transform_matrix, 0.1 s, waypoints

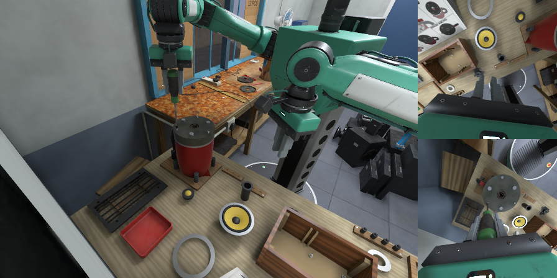R 668 -16 367, 1 -1 -100, -90 44 -1, 29. L 501 284 297, 0 0 -100, -22 -98 0, 15. Base. Camera 837 516 602, -39 -69 -61, -88 46 4
right matrix: -0.443 -0.897 0.005 0.668 -0.897 0.443 -0.007 -0.016 0.003 -0.008 -1.000 0.367; gripper: 0.029
left matrix: 0.975 -0.221 0.000 0.501 -0.221 -0.975 -0.001 0.284 0.000 0.001 -1.000 0.297; gripper: 0.015
base: 0.000 0.000 0.000

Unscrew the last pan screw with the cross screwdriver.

right matrix: 0.192 -0.981 0.002 0.669 -0.981 -0.192 0.001 -0.017 0.000 -0.002 -1.000 0.363; gripper: 0.000
left matrix: 0.976 -0.220 0.005 0.502 -0.220 -0.976 0.003 0.284 0.004 -0.004 -1.000 0.297
base: 0.000 0.000 -0.001
